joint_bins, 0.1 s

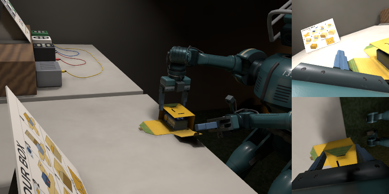R joints 95 20 -80 72 90 -102 -37, 540 -91 65, 0 0 -100, -100 0 0, 89. L joints 97 32 -120 122 -9 -90 -96, 547 111 74, 100 0 0, 0 -85 -53, 0. Torso joints 257. Base. Camera 1059 760 474, -40 -85 -36, -92 39 9

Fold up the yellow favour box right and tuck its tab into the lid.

128 128 128 128 128 128 128 201 123 132 131 127 123 130 139 6 128 128 128 128
